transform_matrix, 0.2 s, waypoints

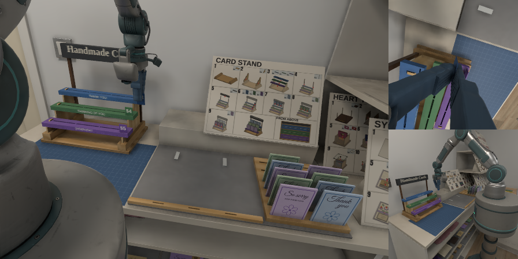R 582 -203 205, 4 -2 -100, -93 37 -4, 1. Base. Camera -216 -193 478, 86 -25 -45, -24 -97 8
matrix: -0.366 -0.930 0.036 0.582 -0.931 0.365 -0.023 -0.203 0.008 -0.042 -0.999 0.205; gripper: 0.001
base: 0.000 0.000 0.000

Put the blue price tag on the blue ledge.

matrix: -0.365 -0.930 0.046 0.626 -0.931 0.365 -0.024 -0.190 0.005 -0.051 -0.999 0.218; gripper: 0.000
